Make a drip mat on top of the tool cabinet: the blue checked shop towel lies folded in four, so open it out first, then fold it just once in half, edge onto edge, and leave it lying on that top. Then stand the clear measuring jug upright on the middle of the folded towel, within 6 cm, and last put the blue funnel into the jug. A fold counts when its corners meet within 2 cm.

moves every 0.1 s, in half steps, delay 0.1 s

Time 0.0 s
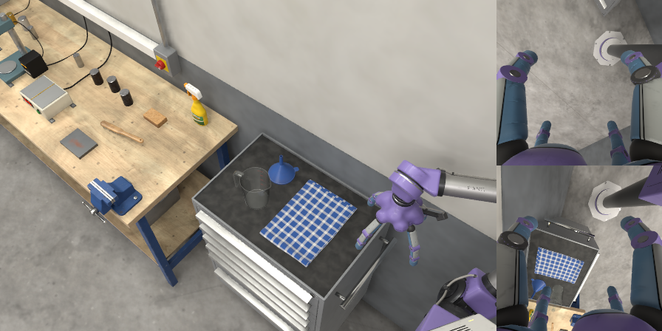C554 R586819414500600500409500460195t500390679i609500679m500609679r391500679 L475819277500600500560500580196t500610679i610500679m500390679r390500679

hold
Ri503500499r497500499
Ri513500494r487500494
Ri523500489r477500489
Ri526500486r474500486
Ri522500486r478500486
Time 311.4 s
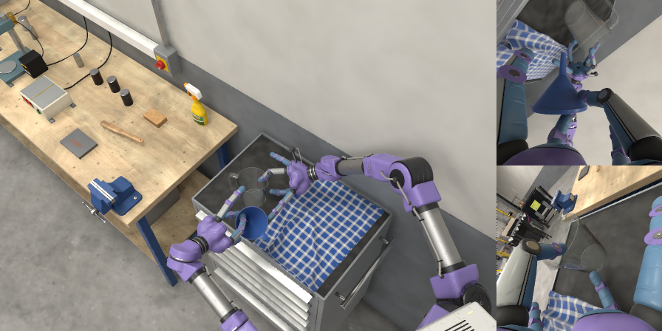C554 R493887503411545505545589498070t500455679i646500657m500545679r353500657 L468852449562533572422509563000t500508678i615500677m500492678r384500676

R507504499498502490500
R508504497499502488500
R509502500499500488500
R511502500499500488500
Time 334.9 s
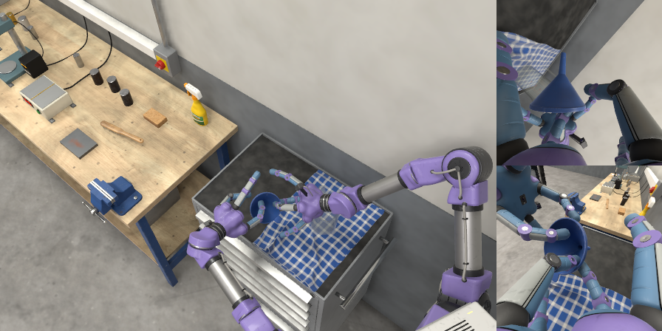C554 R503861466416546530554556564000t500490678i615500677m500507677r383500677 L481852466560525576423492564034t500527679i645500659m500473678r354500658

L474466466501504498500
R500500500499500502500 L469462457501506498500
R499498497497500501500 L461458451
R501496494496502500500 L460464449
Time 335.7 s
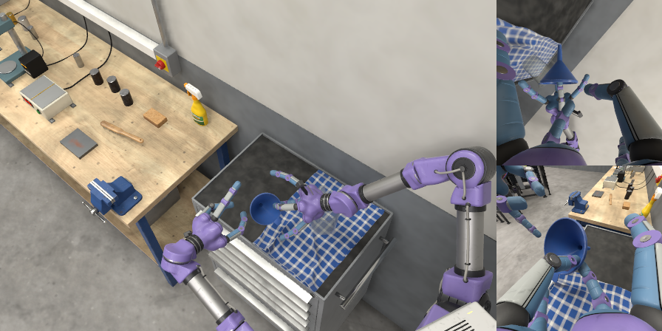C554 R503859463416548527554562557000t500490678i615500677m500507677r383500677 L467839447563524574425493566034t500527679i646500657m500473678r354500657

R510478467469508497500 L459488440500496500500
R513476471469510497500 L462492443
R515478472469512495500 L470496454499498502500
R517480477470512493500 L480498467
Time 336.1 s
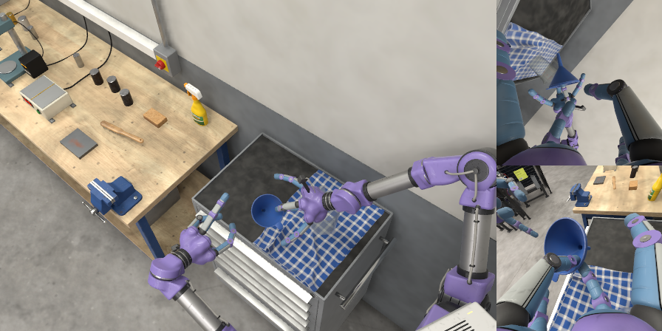C554 R505854456419555520558573536000t500490678i615500677m500507677r383500677 L457836434561525576423493564034t500527679i646500657m500473678r354500657

R516484485478510495500 L491500481
R512488492486508496500
R508490493490506498500
R507490490490504498500
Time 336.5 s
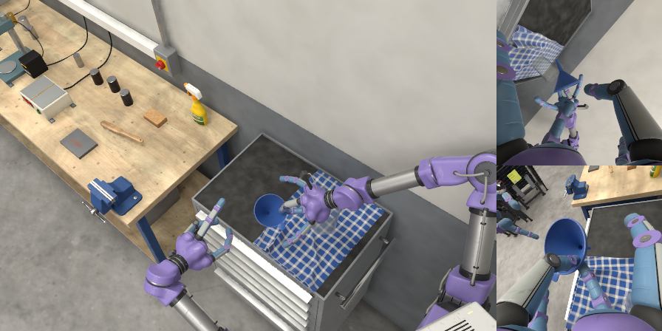C554 R508851453422561517563575521000t500490678i615500677m500507677r383500677 L455836430560525576423493564034t500527679i646500657m500473678r354500657

R509492491490504498500 L500498500
R511490494490508498500
R520484494485514495500
R528476491481520494500
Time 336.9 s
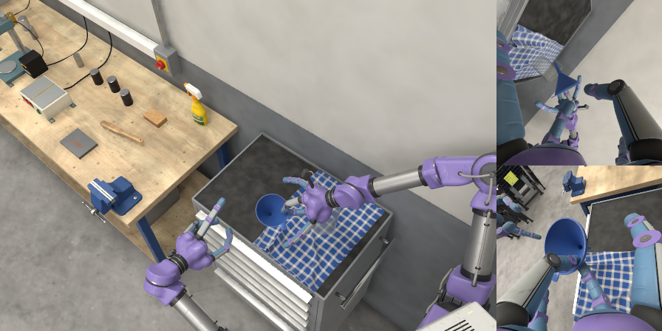C554 R510849451424563516565575512000t500490678i615500677m500507677r383500677 L455836430560525576423493564034t500527679i646500657m500473678r354500657

R534470493479526493500
R535468496481528494500
R534472498483528494500
R537472501483528494500
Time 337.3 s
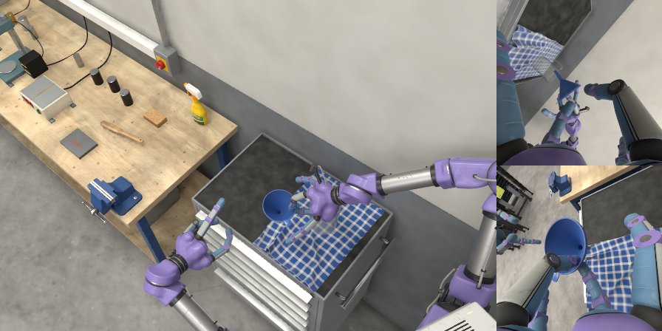C554 R517843450430569520568572489000t500490678i615500677m500507677r383500677 L455836430560525576423493564034t500527679i646500657m500473678r354500657

R536474503485530495500
R535478505486530496500
R536482508486532496500
R535484509488532497500
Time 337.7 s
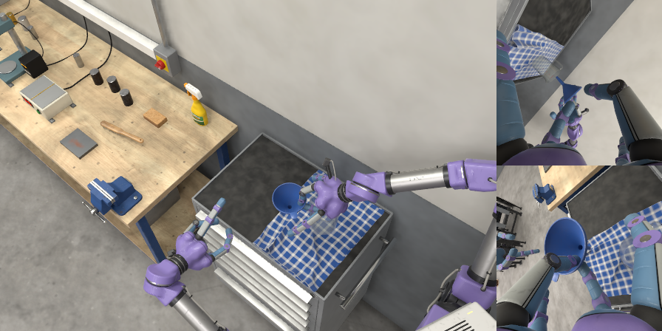C554 R525838451437574526565568466000t500490678i615500677m500507677r383500677 L455836430560525576423493564034t500527679i646500657m500473678r354500657

R535488509489532495500t500514491m500483489r501500500
R537494510491532496500
R537500510491532496500
R536504512491532496500
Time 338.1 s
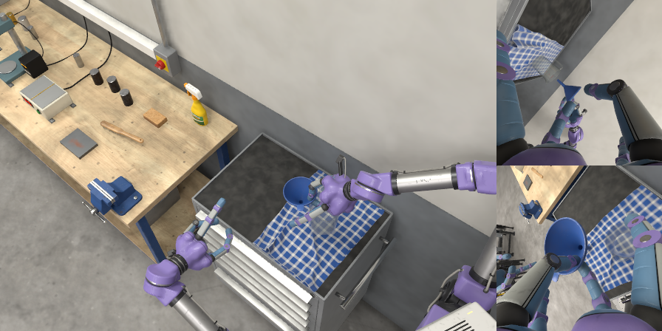C554 R533836454446577534556563446000t500490678i615500677m500507677r385500677 L455836430560525576423493564034t500527679i646500657m500473678r354500657

R536508512492532494500
R536512512494532495500
R536516512494532495500
R536520512494532495500
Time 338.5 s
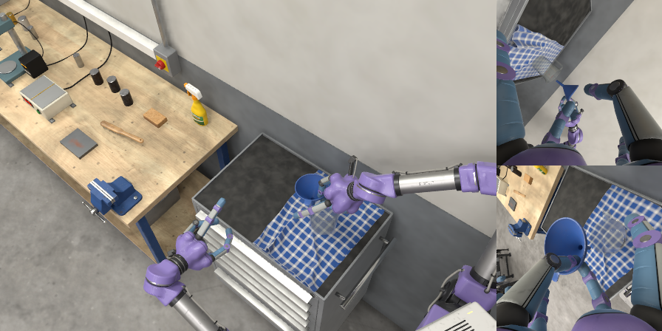C554 R541838456457581540543558431000t500490678i615500677m500507677r384500677 L455836430560525576423493564034t500527679i646500657m500473678r354500657

R536522512495532496500
R534520511496532494500
R528516511498526495500
R521512507499520497500
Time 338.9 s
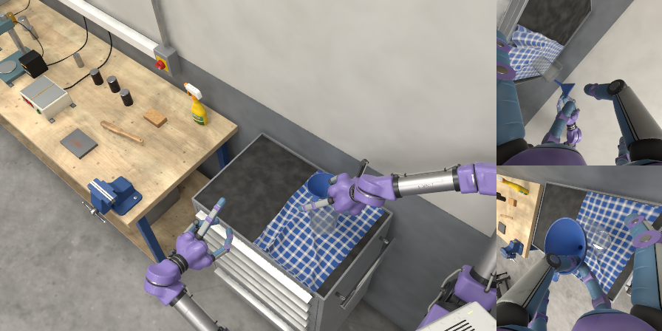C554 R549842459470584546528554420000t500490678i615500677m500507677r384500677 L455836430560525576423493564034t500527679i646500657m500473678r354500657

R514508504
hold
R500500500501500498500
hold
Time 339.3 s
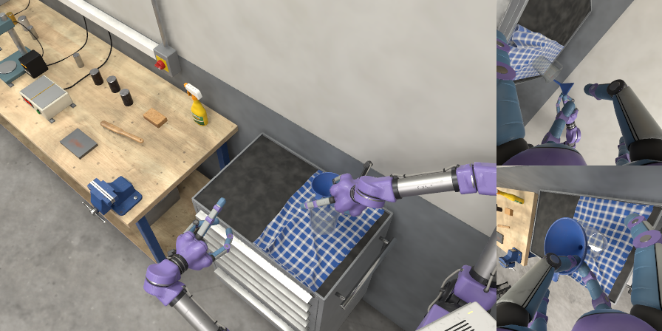C554 R551844460473584547523553419000t500490678i615500677m500507677r384500677 L455836430560525576423493564034t500527679i646500657m500473678r354500657

hold
R498508499498502499500
R498518499496504498500
R497528501496504498500
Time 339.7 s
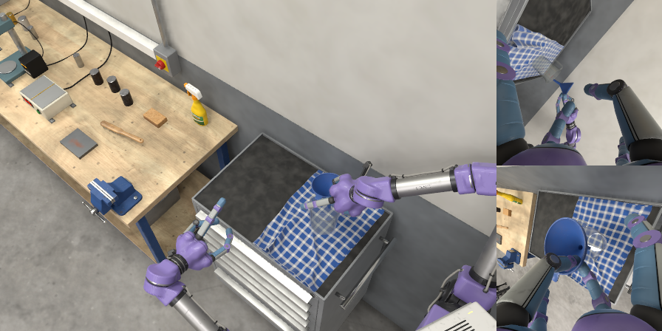C554 R551845460474585547523552418000t500490678i615500677m500507677r384500677 L455836430560525576423493564034t500527679i646500657m500473678r354500657

R497534501495504498500
R498538499495504498500
R498538499493504497500m500484490
R498538499493502497500
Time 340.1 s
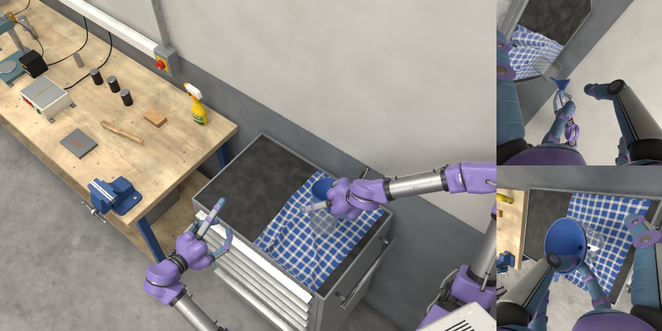C554 R550851460477586545521549416000t500490678i615500677m500507677r384500677 L455836430560525576423493564034t500527679i646500657m500473678r354500657

R497538501493502497500
R498538499492504499500
R498536499492504499500
R498536499490502498500
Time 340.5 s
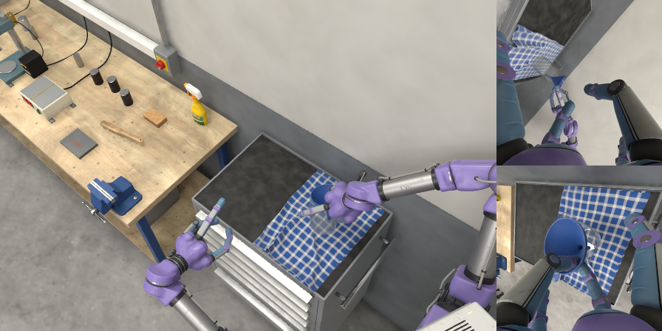C554 R550861460480590539520543412000t500490678i615500677m500507677r384500677 L455836430560525576423493564034t500527679i646500657m500473678r354500657

R498536499491502496500
R499530502493502497500
R499522502494502499500
R500512500 L500500500
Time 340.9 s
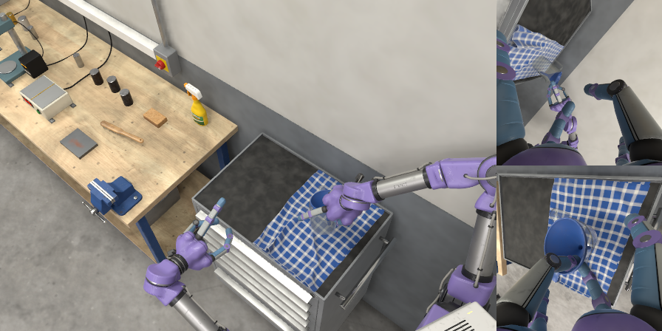C554 R550868460482592534519537409000t500490678i615500677m500507677r384500677 L455836430560525576423493564034t500527679i646500657m500473678r354500657

hold
hold
hold
Rt500511494m500488493
R500500500t500504498m500496498
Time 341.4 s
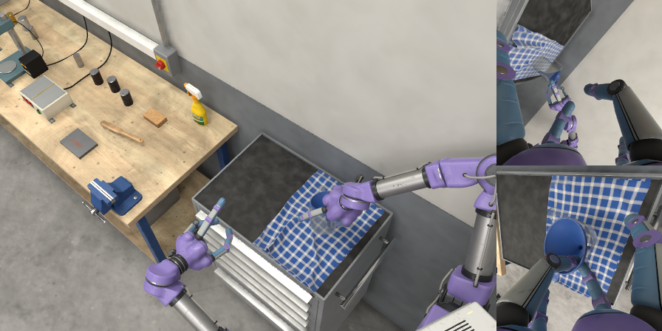C554 R550869460482593533519536409000t500490678i615500677m500507677r384500677 L455836430560525576423493564034t500527679i646500657m500473678r354500657

Rt500499500m500501500
Rt500497500m500503500
Rt500495499m500505499
Rt500487499i514500493m500515500r485500492
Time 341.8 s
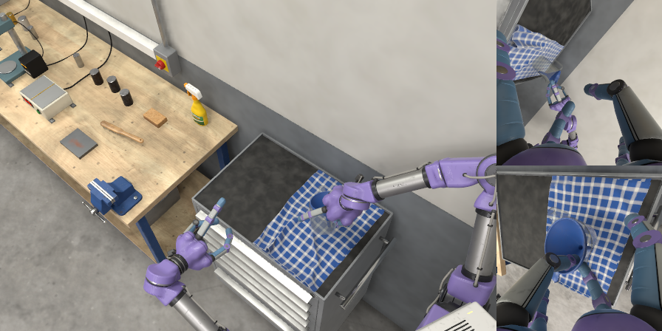C554 R550869460482593533519536409001t500488678i615500677m500509678r384500677 L455836430560525576423493564034t500527679i646500657m500473678r354500657

Rt500489500i521500489m500514501r483500491
Rt500493501i518500490r483500490
Ri517500488m500504502r484500489
Rt500500501i512500491m500501501r486500490
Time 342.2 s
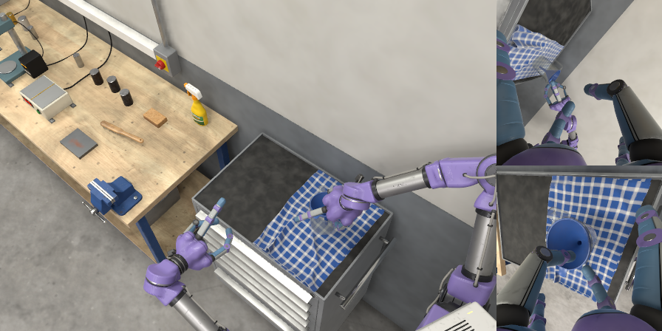C554 R550869460482593533519536409026t500476678i633500668m500522678r369500669 L455836430560525576423493564034t500527679i646500657m500473678r354500657

Rr490500492
Ri504500496r495500496
Rr498500498
R501498498t500499500i501500499m500501500r496500496 Lt500507500m500493500
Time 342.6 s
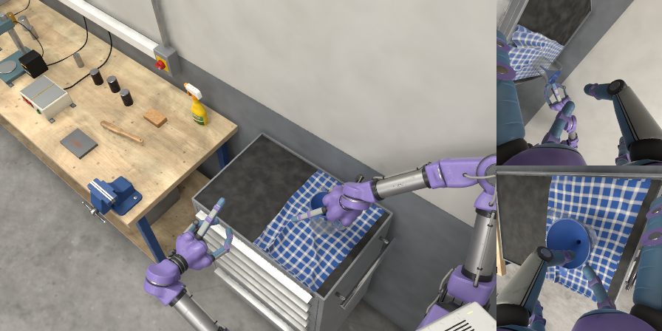C554 R550869460482593533519536409027t500476679i645500659m500524679r357500661 L455836430560525576423493564034t500527679i646500657m500473678r354500657

R502486495r497500497 Lt500519500m500481500
R507470490r496500497 Lt500528500m500470500
R510454483 Lt500535500m500464501
R509442480499498502500t500494500m500506500r497500497 Lt500526500m500472501
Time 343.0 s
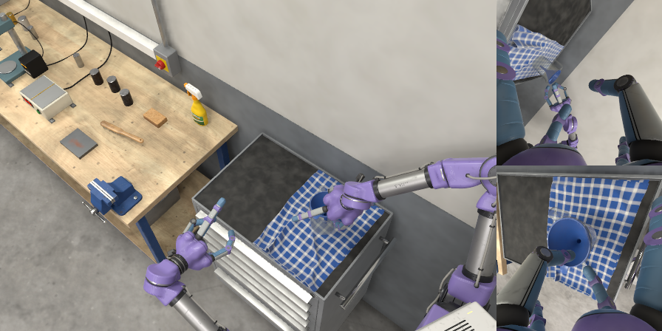C554 R551866459482593533519537409029t500476679i646500658m500524679r356500660 L455836430560525576423493564067t500544679i646500657m500458678r354500657

R504434486504496506500t500482500m500518500r499500499
R499430493507494508500t500473500m500529500
R493432501513494510500t500467500m500536500
R486432507517492512500t500471500m500531500
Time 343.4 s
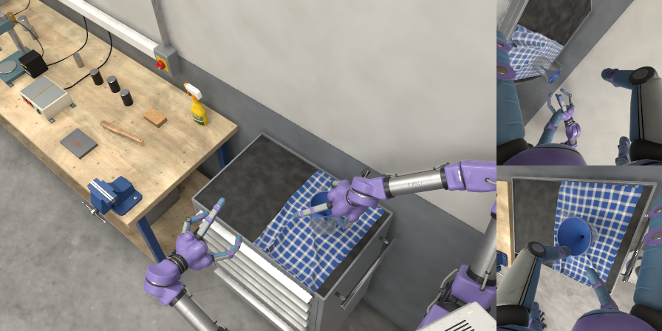C554 R552854456479591535520539410050t500464679i646500658m500534679r354500657 L455836430560525576423493564119t500569679i646500657m500431679r354500657

R483432512520492514500
R483432514520492514500
R481436513520490514500
R483440512520490514500
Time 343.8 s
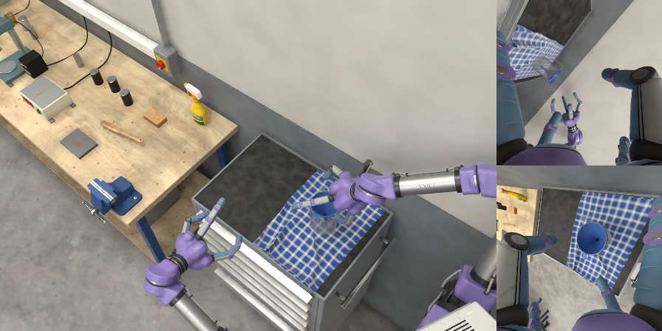C554 R548837458468583546520554418118t500431679i646500658m500569679r354500657 L455836430560525576423493564120t500570679i646500657m500430679r354500657

R485450509517492510500
R489462504514496508500
R492478503
hold
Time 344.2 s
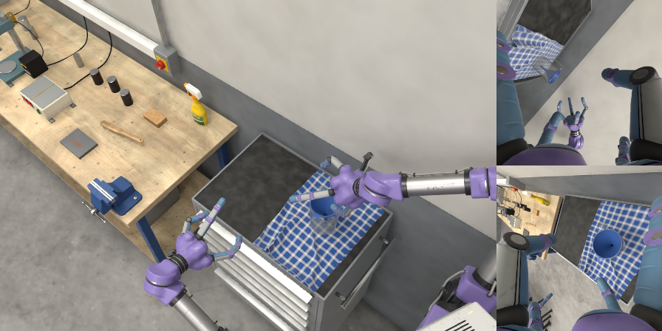C554 R545826460459574554520565427120t500430679i646500658m500570679r354500657 L455836430560525576423493564120t500570679i646500657m500430679r354500657

hold
hold
hold
hold
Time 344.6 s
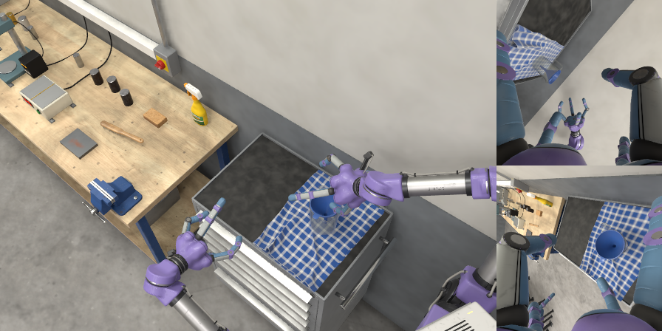C554 R544825460458573554520566427120t500430679i646500658m500570679r354500657 L455836430560525576423493564120t500570679i646500657m500430679r354500657

hold
hold
hold
hold
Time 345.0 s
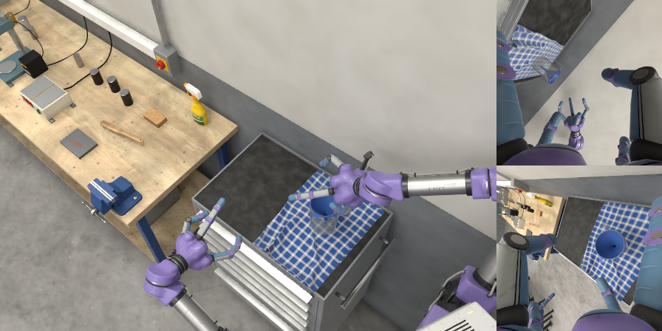C554 R544825460458573554520566427120t500430679i646500658m500570679r354500657 L455836430560525576423493564120t500570679i646500657m500430679r354500657

hold
hold
hold
hold
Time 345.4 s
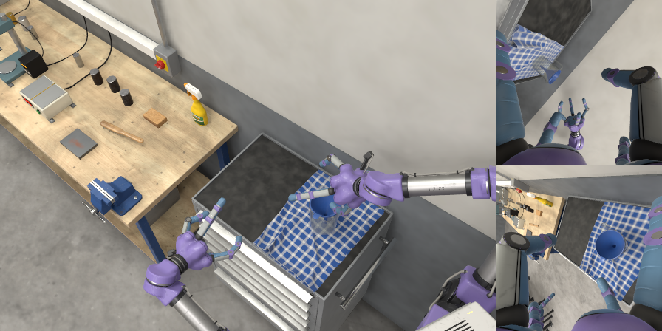C554 R544825460458573554520566427120t500430679i646500658m500570679r354500657 L455836430560525576423493564120t500570679i646500657m500430679r354500657

done
